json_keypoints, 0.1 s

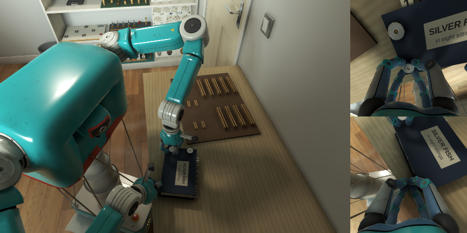R 339 -64 797, 10 64 -76, 61 -64 -46, 5, tips 0 -9 124, 9 0 123, 0 9 123, -9 0 123. L 350 92 818, 0 0 -100, 69 -73 0, 21, tips 0 16 123, 17 0 123, 0 -18 124, -17 0 123. Base. Camera 526 -369 1549, -22 64 -74, 94 33 0
{"right": {"points": [327.8, -140.6, 889.0, 331.7, -55.9, 803.2, 347.1, -72.1, 791.6], "thumb": [0.0, -9.2, 123.7], "index": [9.1, 0.0, 123.2], "middle": [0.0, 9.4, 123.1], "ring": [-9.4, 0.0, 123.2]}, "left": {"points": [350.7, 92.3, 938.2, 364.4, 77.2, 818.2, 336.6, 106.8, 818.2], "thumb": [0.0, 16.4, 123.5], "index": [17.3, 0.0, 123.4], "middle": [0.0, -17.6, 123.8], "ring": [-16.8, 0.0, 123.3]}, "base": [0.0, 0.0, 0.000]}

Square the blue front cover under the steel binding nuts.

{"right": {"points": [327.5, -140.9, 889.0, 331.7, -56.4, 803.0, 346.6, -72.1, 791.8], "thumb": [0.0, -8.9, 123.5], "index": [8.7, 0.0, 123.0], "middle": [0.0, 9.5, 123.5], "ring": [-9.4, 0.0, 123.4]}, "left": {"points": [350.9, 92.4, 938.3, 366.2, 75.8, 818.3, 335.2, 108.6, 818.3], "thumb": [0.0, 19.3, 123.1], "index": [20.2, 0.0, 123.0], "middle": [0.0, -20.5, 123.5], "ring": [-19.7, 0.0, 123.0]}, "base": [-0.1, 0.1, 0.000]}
